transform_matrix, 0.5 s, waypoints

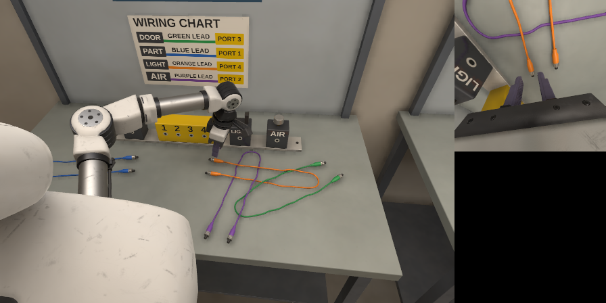R 779 -121 61, 3 20 -98, -99 16 0, 31. Base. Camera 59 -272 762, 71 11 -70, 13 -99 -3
matrix: -0.158 -0.987 0.029 0.779 -0.966 0.161 0.205 -0.121 -0.207 0.004 -0.978 0.061; gripper: 0.031
base: 0.000 0.000 0.000

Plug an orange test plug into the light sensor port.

matrix: -0.160 -0.987 0.032 0.777 -0.965 0.163 0.203 -0.120 -0.206 0.001 -0.979 0.011
